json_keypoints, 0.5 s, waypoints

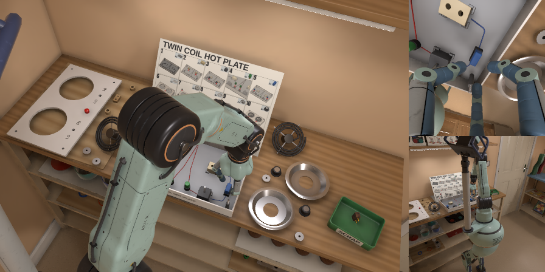R 367 -149 86, 1 2 -100, -6 -100 -2, 37, tips 0 -27 147, 24 13 146, -23 13 146. Base. Camera -177 -218 1030, 57 17 -80, 35 -94 5
{"arm": {"points": [365.6, -151.4, 206.0, 368.3, -120.4, 86.6, 364.8, -177.6, 85.4], "thumb": [0.0, -26.7, 146.6], "index": [23.5, 13.3, 146.4], "middle": [-22.7, 13.3, 146.1]}, "base": [0.0, 0.0, 0.000]}

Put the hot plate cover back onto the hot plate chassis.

{"arm": {"points": [363.0, -43.6, 231.4, 328.1, 25.8, 112.7, 399.5, -107.8, 110.2], "thumb": [0.0, -73.9, 146.6], "index": [64.9, 37.5, 147.0], "middle": [-64.6, 37.6, 146.9]}, "base": [0.0, 0.1, 0.000]}
